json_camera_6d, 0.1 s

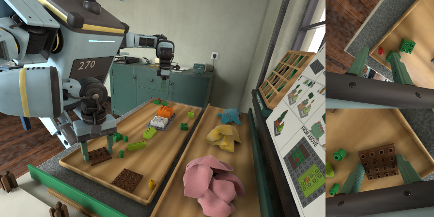R -207 145 520, -7 92 39, -80 18 -57, 63. L 3 -129 1019, -7 92 39, 8 40 -91, 44. Base. Camera 373, 7 -92 -39
{"right": {"position": [-0.207, 0.145, 0.520], "rotation": [0.591, 0.352, -0.726, -0.804, 0.181, -0.567], "gripper": 0.063}, "left": {"position": [0.003, -0.129, 1.019], "rotation": [0.995, 0.035, 0.097, 0.076, 0.396, -0.915], "gripper": 0.044}, "base": [0.000, 0.000, 0.000]}

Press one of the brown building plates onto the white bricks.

{"right": {"position": [-0.207, 0.135, 0.515], "rotation": [0.592, 0.351, -0.726, -0.803, 0.181, -0.567], "gripper": 0.053}, "left": {"position": [0.003, -0.129, 1.020], "rotation": [0.995, 0.034, 0.097, 0.076, 0.396, -0.915], "gripper": 0.044}, "base": [0.000, 0.000, 0.000]}
